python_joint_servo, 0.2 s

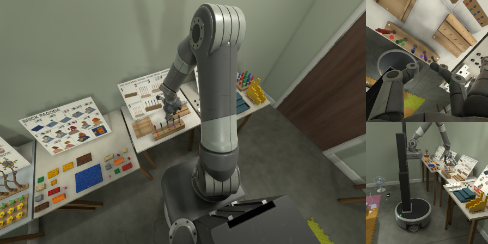R joints 16 34 21 122 -43 27 77, 535 13 975, 11 -3 -99, 64 -76 10, 14, tips 0 -20 176, 30 124 157, 0 18 178, -30 125 157. Torso joints 892. Base. Head -20 58. Camera 5 133 1747, 50 -18 -85, -34 -94 0
arm.servo_j([0.276, 0.587, 0.371, 2.136, -0.755, 0.472, 1.351])
arm.gripper.move(0.014)
arm.move_thumb(0.000, -0.020, 0.176)
arm.move_index(0.030, 0.124, 0.157)
arm.move_middle(0.000, 0.018, 0.178)
arm.move_ring(-0.030, 0.125, 0.157)
torso.move(0.892)
base.move(0.000, 0.000, 0.000)
head.move(-0.347, 1.013)

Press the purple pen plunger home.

arm.servo_j([0.319, 0.543, 0.418, 2.131, -0.672, 0.531, 1.347])
arm.gripper.move(0.015)
